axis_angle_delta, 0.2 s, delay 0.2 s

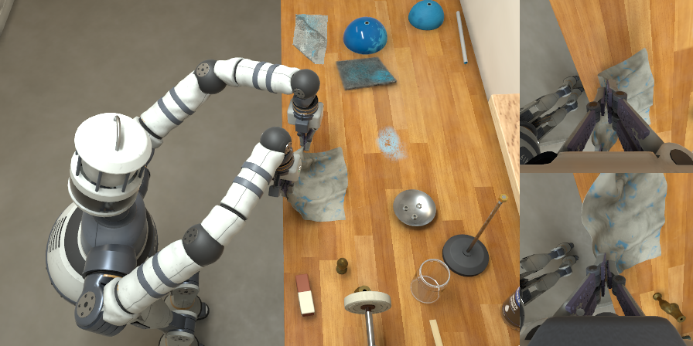R 450 107 101, 8 8 -99, 96 -26 6, 2. L 500 250 102, 0 0 -100, 97 -25 0, 2. Camera 479 -562 1261, -7 52 -85, 100 1 -8

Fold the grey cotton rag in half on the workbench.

right position: 6.3 -1.1 -2.3; rotation: 0.19 -0.52 0.83 16.2; gripper: 0.0
left position: 3.9 1.0 -2.5; rotation: 0.00 -0.08 1.00 11.5; gripper: 0.0
